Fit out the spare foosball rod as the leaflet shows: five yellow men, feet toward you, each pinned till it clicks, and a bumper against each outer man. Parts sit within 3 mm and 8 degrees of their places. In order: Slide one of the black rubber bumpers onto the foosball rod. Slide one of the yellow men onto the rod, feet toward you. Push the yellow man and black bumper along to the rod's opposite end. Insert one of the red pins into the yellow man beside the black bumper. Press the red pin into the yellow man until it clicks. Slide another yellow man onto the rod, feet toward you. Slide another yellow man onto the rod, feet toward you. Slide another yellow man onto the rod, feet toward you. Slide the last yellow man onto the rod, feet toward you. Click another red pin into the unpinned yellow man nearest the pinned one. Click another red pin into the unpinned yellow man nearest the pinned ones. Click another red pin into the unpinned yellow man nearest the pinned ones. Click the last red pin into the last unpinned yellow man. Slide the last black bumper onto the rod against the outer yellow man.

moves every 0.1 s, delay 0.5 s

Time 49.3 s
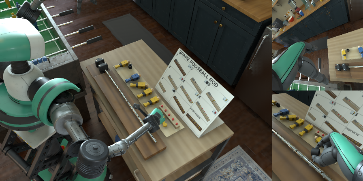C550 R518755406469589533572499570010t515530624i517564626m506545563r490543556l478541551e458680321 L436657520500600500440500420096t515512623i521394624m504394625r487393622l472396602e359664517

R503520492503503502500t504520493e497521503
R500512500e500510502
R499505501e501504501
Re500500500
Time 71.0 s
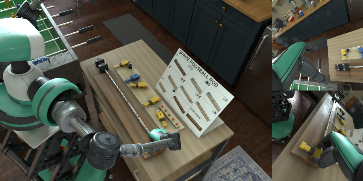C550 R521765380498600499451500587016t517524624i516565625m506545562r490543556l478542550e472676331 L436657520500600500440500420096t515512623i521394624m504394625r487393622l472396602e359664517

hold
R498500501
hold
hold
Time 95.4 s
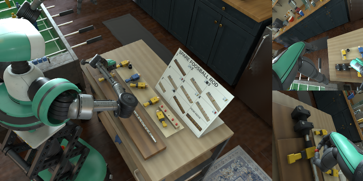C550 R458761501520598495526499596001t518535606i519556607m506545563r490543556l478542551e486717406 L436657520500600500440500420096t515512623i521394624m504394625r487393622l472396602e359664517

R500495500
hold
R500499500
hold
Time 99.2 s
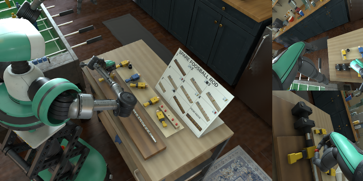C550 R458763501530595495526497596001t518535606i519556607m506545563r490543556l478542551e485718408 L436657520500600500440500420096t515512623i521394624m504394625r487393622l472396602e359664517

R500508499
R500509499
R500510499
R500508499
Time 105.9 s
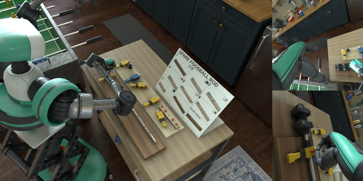C550 R458759501530595492527499596000t517540606i519551608m507543574r490540566l479539559e485718410 L436657520500600500440500420096t515512623i521394624m504394625r487393622l472396602e359664517

R500505500m500500497r500500497
R500504500t502515490m500500497r500500497l500500498
R500503500m500500497r500500497l500500498
R500503499m500500497l500500498
R500504499m500500497r500501497l500501498
R500503499m500500497l500501498
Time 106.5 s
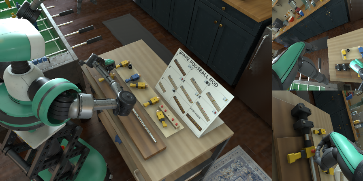C550 R458761501530595492527500596000t518540606i520550607m507544570r490540562l479540556e485718410 L436657520500600500440500420096t515512623i521394624m504394625r487393622l472396602e359664517

R500504499m500501498
R500506499m500501498r499501499l500501499
R501507499
R501508499r500502499
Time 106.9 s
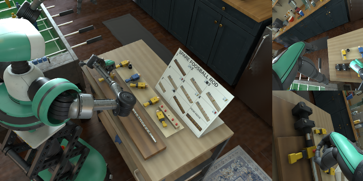C550 R458762501530595492527499596000t518540606i520550607m507544566r490540559l479540553e485719409 L436657520500600500440500420096t515512623i521394624m504394625r487393622l472396602e359664517

R500509499
hold
Rt502515491
hold
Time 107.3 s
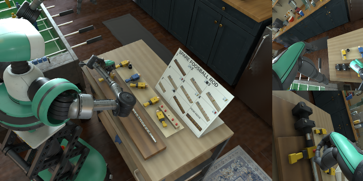C550 R458763501530595493527499596000t518540606i520550607m507545563r490542557l478542551e484719409 L436657519500600500440500420096t515512623i521394624m504394625r487393622l472396602e359664517

hold
R500501499
R500494499e503494501
R501487499
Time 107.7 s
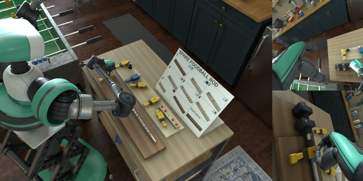C550 R458763501530595493527498596000t518540606i520550607m507545563r490543556l478542551e484719409 L436657519500600500440500420096t515512623i521394624m504394625r487393622l472396602e359664517

R501483499
R500488499
hold
hold
hold
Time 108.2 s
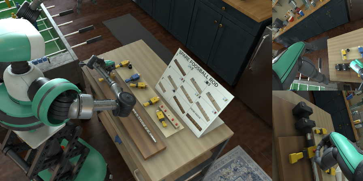C550 R458761501529595492527499596000t518540606i520550607m507545563r490543556l478542551e485717410 L436657520500600500440500420096t515512623i521394624m504394625r487393622l472396602e359664517

Rt502512493i502489494
Rt502504505i499500508m500500502
Rt499483517i496527519m500499505r500499502l501499501
Rt498460517i495545516m499499508r500499503l500499501
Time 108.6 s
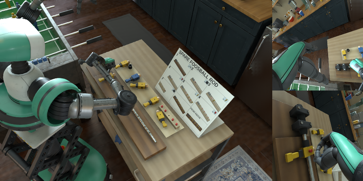C550 R458757500530595492527499596000t518540606i520550607m507545563r490543556l478542551e485716410 L436657519500600500440500420096t515512623i521394624m504394625r487393622l472396602e359664517

Rt496452509i498548505r500497507l500499504
Rt499466500i500527498m500500506r500498507l501498507
Rt500483497m500500504l501499506
Rt500493499i500504499r500501503l500499504
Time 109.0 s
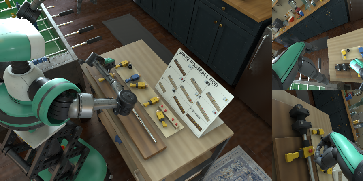C550 R458757500530595492527499596000t518540611i519552614m507545564r490543556l478542551e485716410 L436657520500600500440500420096t515512623i521394624m504394625r487393622l472396602e359664517

Rr500500502l500500502
Ri500502500
Ri500501500
hold
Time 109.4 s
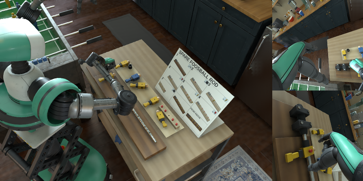C550 R458757500530595492527499596067t516491623i515602624m506543573r490540564l479539558e485716410 L436657520500600500440500420096t515512623i521394624m504394625r487393622l472396602e359664517

hold
R503496506500495501500t500511502i500495502
R506492514500489501500t500516502i500490502
R513495524500479501500t500515501i500489501
R518500534500470502500t500510500i500488500
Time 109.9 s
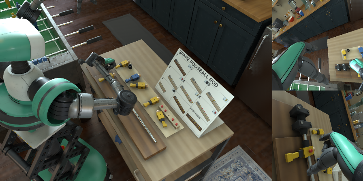C550 R458757500530595492527499596072t515488623i515606624m506543574r490540566l479539560e485716410 L436657520500600500440500420096t515512623i521394624m504394625r487393622l472396602e359664517

R522504541500466503500t500509500i500490500
R523506546501466502500t500512500i500489500
R523507546501470502500t500510500i500489500
R522507543501477502500t500503500i500491500
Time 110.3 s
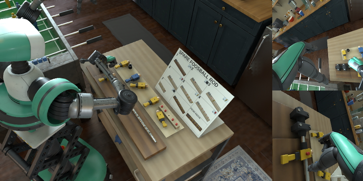C550 R461756506530595497510500599052t515502625i515595626m506543574r490540566l479539560e486714410 L436657520500600500440500420096t515512623i521394624m504394625r487393622l472396602e359664517

R516506532502485501500t500501500
R509504520502492501500t500502500
R503502509501496500500t500500499i500497499
Rt501508498i501490498m500500498r500501498l500500498
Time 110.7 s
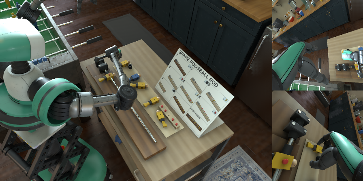C550 R471759528524597509459501591031t515516625i515580626m506543574r490540566l479539560e484711417 L436657520500600500440500420096t515512623i521394624m504394625r487393622l472396602e359664517

Rt500501500i499500500m500500501r499500500l500499500
Rm500500501l500500501
R501502500i499505501m500500501r500500501l500500501
R501508500
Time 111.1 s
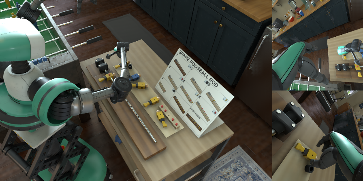C550 R475760535522597513449500586028t515517625i515576625m506543574r490540566l479539560e479711426 L436657520500600500440500420096t515512623i521394624m504394625r487393622l472396602e359664517

R501514499
R501518499e498504500
R500518499500501500500
R499515499
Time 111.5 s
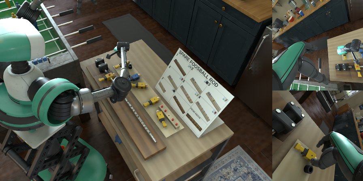C550 R475761535523596514449500586027t515518625i515575625m506543574r490540566l478539560e479711426 L436657520500600500440500420096t515512623i521394624m504394625r487393622l472396602e359664517

R499511499
R499506500
hold
hold
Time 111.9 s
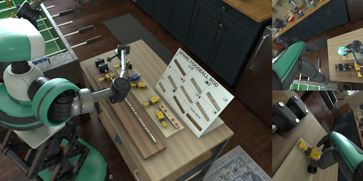C550 R475768535522597513450500586027t515518625i515576626m506543574r490540566l478539560e478713426 L436657520500600500440500420096t515512623i521394624m504394625r487393622l472396602e359664517

hold
hold
hold
R500499500
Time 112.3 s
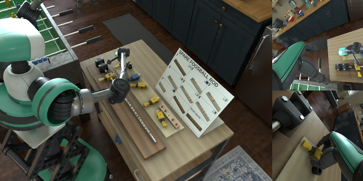C550 R475771535522597513450500586027t515518625i515576626m506543574r490540566l478539560e477714426 L436657520500600500440500420096t515512623i521394624m504394625r487393622l472396602e359664517

hold
R500499500
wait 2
Rt500507500i500494500
hold
Rt500506500i500494500
Rt500505500i500494500
Rt500505500i500494500
Rt500503499i500496499
Rt501511497i502488497m500500498r500500498l501500498
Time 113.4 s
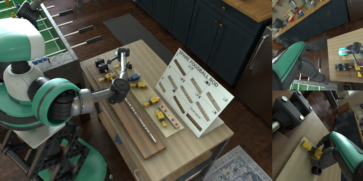C550 R475771535522597513450500586019t515523625i515571626m506543574r490540566l478539560e477714426 L436657520500600500440500420096t515512623i521394624m504394625r487393622l472396602e359664517

Rt502519494i503481494m500500497r500500497l501500497
Rt502522493i503479493m500500497r500500497
Rt502522494i503478493m500500497r500500497l501500497
Rm500500497r500500497
Rm500500497r500500497l500500498
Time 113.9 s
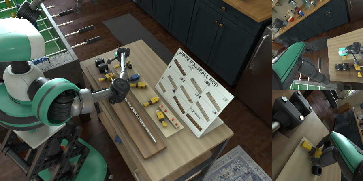C550 R475771535522597513450500586016t515525625i515568626m506543574r490540566l478539560e477714426 L436657520500600500440500420096t515512623i521394624m504394625r487393622l472396602e359664517

Rm500500497r500500497l500500498
R500494500
R500484499m500500497r500501497l500501498
R502473496
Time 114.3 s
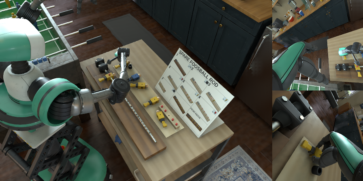C550 R475771535522597513450500586014t516526624i515567625m506543570r490540562l479539556e477714426 L436657520500600500440500420096t515512623i521394624m504394625r487393622l472396602e359664517

R503464491m500500497l500501498
R507466477m500501498r499501499l500501499
R513477457e527492458
R518489442e528495444
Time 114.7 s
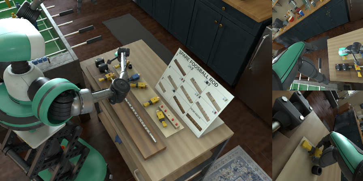C550 R475769535522597513450500586014t516526624i515568625m506543567r491540559l479539554e478713426 L436657520500600500440500420096t515512623i521394624m504394625r487393622l472396602e359664517

R519497436m500501499r500501499l500501499e523497438
R518501435e516495437
R517502435
R518501437
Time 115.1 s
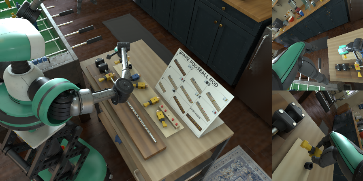C550 R478755525523596514450500587015t516526624i515568625m506544563r490541557l478541552e486709415 L436657520500600500440500420096t515512623i521394624m504394625r487393622l472396602e359664517

R519501438
R519501440
R519502440
R520502439
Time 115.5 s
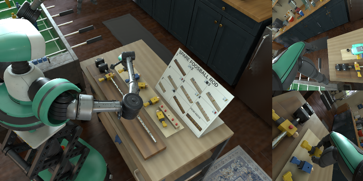C550 R485754501523596514450499587015t516526624i515568625m506545562r490542556l478542551e494707388 L436657520500600500440500420096t515512623i521394624m504394625r487393622l472396602e359664517

R520501438
R519501437
R518502437
R518503437
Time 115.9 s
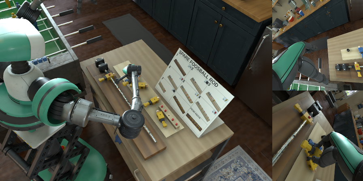C550 R494755472523596514450499586015t516526624i515567625m506545562r490542556l478542551e492699363 L436657520500600500440500420096t515512623i521394624m504394625r487393622l472396602e359664517

R519503437e472473469
R521502436e471480472
R522501436
R521501436
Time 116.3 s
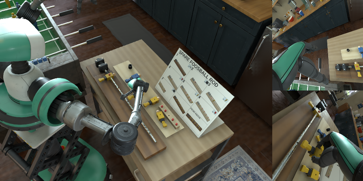C550 R501755448523596514450500586015t516526624i515567625m506545562r490542556l478542551e483684342 L436657520500600500440500420096t515512623i521394624m504394625r487393622l472396602e359664517

R518501436
R517501436
R519500436
R519503441
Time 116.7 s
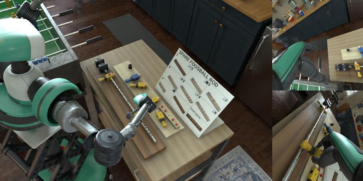C550 R509756421523596514450500586015t516526624i515567625m506545562r490542556l478542551e471675330 L436657520500600500440500420096t515512623i521394624m504394625r487393622l472396602e359664517

R515510451
R510515467
R503517485
R500513496
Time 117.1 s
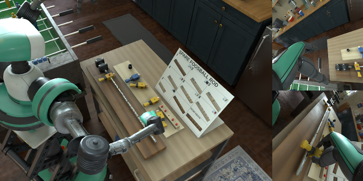C550 R517756394523596514450499586015t516526624i515567625m506545562r490542556l478542551e461672324 L436657520500600500440500420096t515512623i521394624m504394625r487393622l472396602e359664517

hold
hold
hold
R499501501500501499500
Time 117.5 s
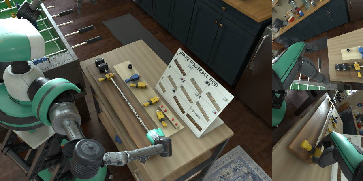C550 R523761376522596514450499586015t516526624i515567625m506545562r490542556l478542551e460674323 L436657519500600500440500420096t515512623i521394624m504394625r487393622l472396602e359664517

R498503503501501498500
R498504503
R498502503501500499500
R498501503
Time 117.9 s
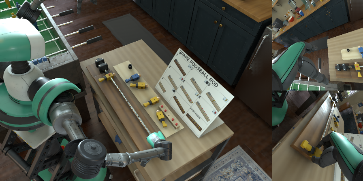C550 R522763376522597513450500586015t516526624i515567625m506545562r490542556l478542551e461675323 L436657520500600500440500420096t515512623i521394624m504394625r487393622l472396602e359664517

R498500504
R498500504
R498500504
R497500504
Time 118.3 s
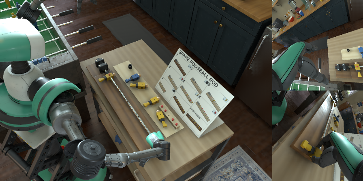C550 R522764377524596514450500587015t516526624i515567625m506545562r490542556l478542551e460675323 L436657520500600500440500420096t515512623i521394624m504394625r487393622l472396602e359664517

R497500504
R498500503
R498500503
R498500504
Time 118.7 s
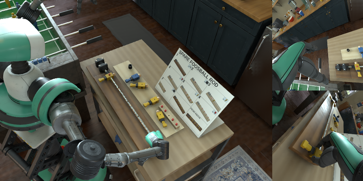C550 R521764378525596515451500587015t516526624i515567625m506545562r490542556l478542551e460675323 L436657520500600500440500420096t515512623i521394624m504394625r487393622l472396602e359664517

R498500504
R498501504
hold
hold
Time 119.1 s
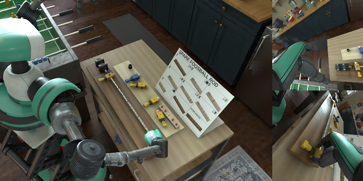C550 R520764380525596515450500587015t516526624i515567625m506545562r490542556l478542551e460674322 L436657520500600500440500420096t515512623i521394624m504394625r487393622l472396602e359664517

Rt501521494i503479494r500501500
Rt500510498i501490498
R499500500t501500500i501500500r500499500
Rt500499500i500501500r500499500
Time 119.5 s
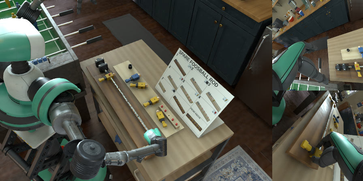C550 R519764382525596515451500587015t515526624i515567625m506545562r490542556l478542551e460674323 L436657520500600500440500420096t515512623i521394624m504394625r487393622l472396602e359664517

R500501500t500499500i500502500
Rt500498500i500502500
Rt500497500i500503500
Rt500493500i500507500m500499505r500498502l500499501
Ri500505500m500499506r500499506l501498505
Rt500496500m500500506r500499505l500499504
Rm500500506l500499503
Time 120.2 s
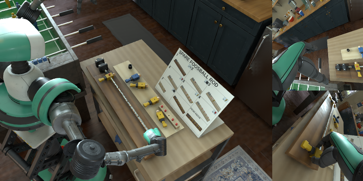C550 R519765382525596515450500587019t515524625i515570626m506545562r490542556l478542551e460674323 L436657520500600500440500420096t515512623i521394624m504394625r487393622l472396602e359664517

Rm500499505r500500502l501498503
Rm500499504r500500502l501498503
R497499506499499501500r500500502
R492499515497497504500r500500502l500500502
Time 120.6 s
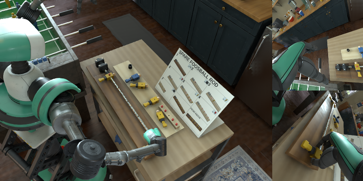C550 R519765382525596515450500587027t515518625i515576626m506544567r490540560l478540554e460674323 L436657520500600500440500420096t515512623i521394624m504394625r487393622l472396602e359664517

R485499527497495505500r500500502
R476500538497493505500t500501500r500500502l500501501
R471500546497493504500l500501501
R468499552498495503500
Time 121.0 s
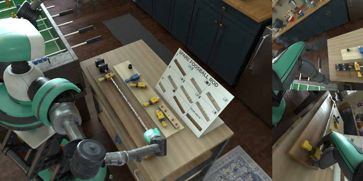C550 R519765382525596514450500587028t515517625i515576626m506543573r490540563l479538557e460674323 L436657520500600500440500420096t515512623i521394624m504394625r487393622l472396602e359664517

R468499555499497502500
R468499557
R468499556
R467499555
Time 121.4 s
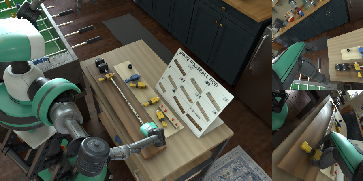C550 R511765395517598512443500582028t515517625i515576626m506543574r490540565l479539559e466674326 L436657520500600500440500420096t515512623i521394624m504394625r487393622l472396602e359664517

R468499555
R468499556
R469500557
R469501557
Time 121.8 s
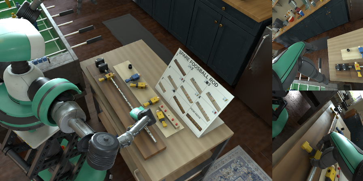C550 R497765419514599510440500580027t515517625i515576626m506543574r490540566l478539560e475678333 L436657520500600500440500420096t515512623i521394624m504394625r487393622l472396602e359664517

R471500552
R473499546
R477499539
R481500531e507515531
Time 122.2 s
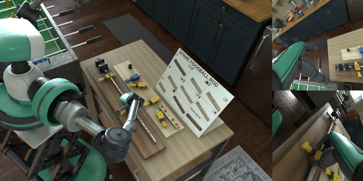C550 R483765443514599510440500580027t515517625i515576626m506543574r490540566l479539560e485689345 L436657520500600500440500420096t515512623i521394624m504394625r487393622l472396602e359664517

R486500522
R492500513
R497500506
hold
